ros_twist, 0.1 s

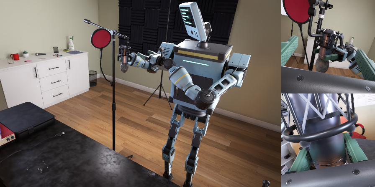R 205 -509 489, 78 62 4, 62 -78 0, 56. L 220 -327 579, -9 -98 18, -100 9 1, 110. Camera 1320 334 855, -78 -47 -41, -54 84 6

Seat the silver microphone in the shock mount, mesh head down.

right_twist: {linear: {x: 0.000, y: 0.000, z: 0.000}, angular: {x: 0.00, y: 0.00, z: 0.00}}
right_gripper: {position: 0.079}
left_twist: {linear: {x: 0.000, y: 0.000, z: 0.000}, angular: {x: 0.00, y: 0.00, z: 0.00}}
left_gripper: {position: 0.110}
